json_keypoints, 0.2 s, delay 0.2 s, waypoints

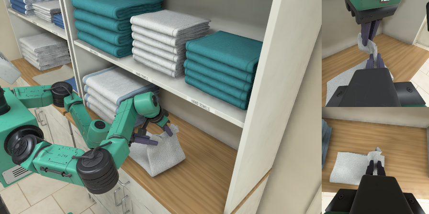R 544 -309 159, 51 1 -86, 0 -100 -1, 10. L 479 -294 140, 76 -54 -36, -58 -82 0, 8. Camera -37 -865 810, 58 60 -55, 72 -69 0
{"right": {"points": [482.7, -310.7, 261.9, 543.8, -294.1, 158.8, 543.8, -324.0, 158.4]}, "left": {"points": [387.5, -229.5, 182.6, 471.0, -305.4, 139.7, 487.3, -282.4, 139.7]}}

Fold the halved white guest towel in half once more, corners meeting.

{"right": {"points": [482.6, -301.8, 260.6, 543.8, -286.9, 157.6, 543.9, -312.6, 157.2]}, "left": {"points": [384.0, -219.8, 181.9, 468.3, -294.3, 138.5, 482.5, -274.3, 138.6]}}
